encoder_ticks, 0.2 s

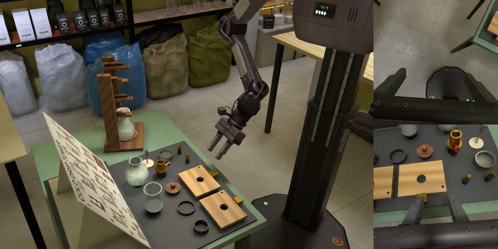R joints -17 41 -54 101 47 -44 49, 325 -254 89, 58 -25 -77, -39 -92 0, 45. L joints -55 23 -14 144 19 -67 9, 254 199 255, 34 -1 -94, 0 -100 1, 110. Torso joints 897. Base. Camera 1144 289 866, -64 -53 -56, -63 77 0
1851,2515,1432,3196,2587,1547,2605,45,1427,2315,1889,3690,2261,1282,2147,110,897,0,0,2048

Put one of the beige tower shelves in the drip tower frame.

1881,2469,1413,3152,2592,1557,2586,45,1428,2314,1888,3689,2260,1283,2147,110,897,0,0,2048
